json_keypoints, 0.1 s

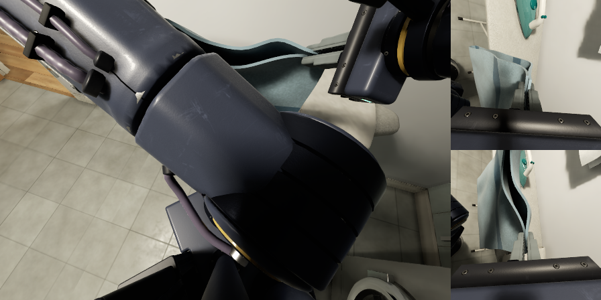R 231 215 1220, 6 75 -65, 53 53 66, 5. L 27 419 1221, 49 44 -75, 53 53 66, 5. Camera -1 55 1404, 20 39 -90, 89 -46 0
{"right": {"points": [223.5, 124.4, 1298.6, 224.5, 208.4, 1212.1, 237.6, 221.5, 1228.5]}, "left": {"points": [-31.7, 365.9, 1311.2, 34.0, 425.8, 1229.7, 20.7, 412.6, 1213.1]}}

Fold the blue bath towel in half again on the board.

{"right": {"points": [241.7, 143.5, 1287.2, 244.8, 229.1, 1202.5, 255.5, 239.8, 1216.1]}, "left": {"points": [-13.5, 382.8, 1297.9, 51.3, 442.8, 1216.1, 40.8, 432.4, 1202.6]}}
